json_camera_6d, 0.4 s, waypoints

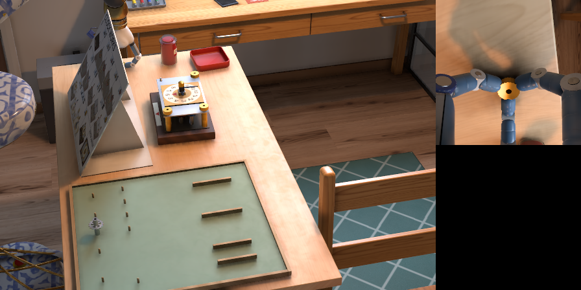R -308 -251 2337, 2 81 59, 59 -48 64, 19, tips 0 -18 132, 16 8 132, -14 8 132. Base. Camera 1183, -2 -80 -59
{"arm": {"position": [-0.308, -0.251, 2.337], "rotation": [-0.805, -0.338, 0.487, 0.593, -0.484, 0.644], "gripper": 0.019, "thumb": [0.000, -0.018, 0.132], "index": [0.016, 0.008, 0.132], "middle": [-0.014, 0.008, 0.132]}, "base": [0.000, 0.000, 0.000]}

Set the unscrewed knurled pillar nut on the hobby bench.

{"arm": {"position": [-0.309, -0.249, 2.339], "rotation": [-0.806, -0.337, 0.486, 0.591, -0.485, 0.644], "gripper": 0.004, "thumb": [0.000, -0.014, 0.129], "index": [0.007, 0.003, 0.126], "middle": [-0.007, 0.005, 0.128]}, "base": [0.000, 0.000, 0.000]}
